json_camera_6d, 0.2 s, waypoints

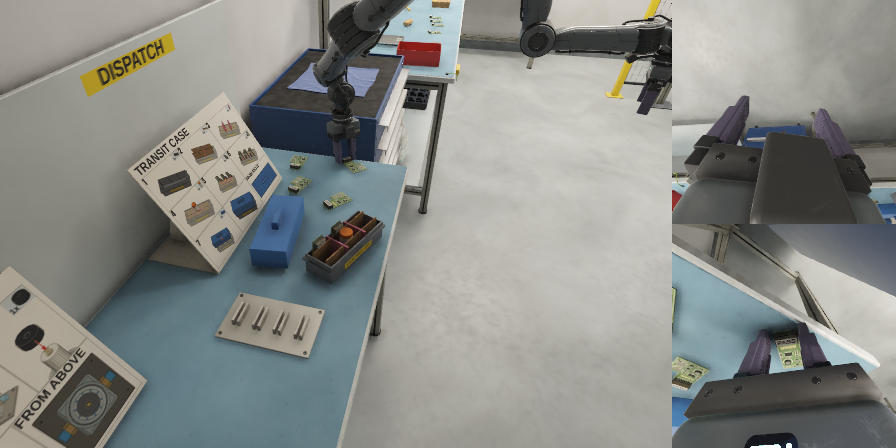R 30 -219 1350, 7 84 53, 88 -30 36, 40. L 957 -373 1278, 1 77 64, -50 55 -66, 94. Base. Camera 708, -1 -77 -64
{"right": {"position": [0.030, -0.219, 1.350], "rotation": [-0.464, -0.444, 0.767, 0.883, -0.302, 0.359], "gripper": 0.040}, "left": {"position": [0.957, -0.373, 1.278], "rotation": [0.864, 0.316, -0.391, -0.503, 0.552, -0.665], "gripper": 0.094}, "base": [0.000, 0.000, 0.000]}

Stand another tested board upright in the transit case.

{"right": {"position": [0.030, -0.220, 1.350], "rotation": [-0.464, -0.444, 0.767, 0.883, -0.302, 0.359], "gripper": 0.035}, "left": {"position": [0.957, -0.373, 1.278], "rotation": [0.864, 0.316, -0.391, -0.503, 0.552, -0.665], "gripper": 0.094}, "base": [0.000, 0.000, 0.000]}
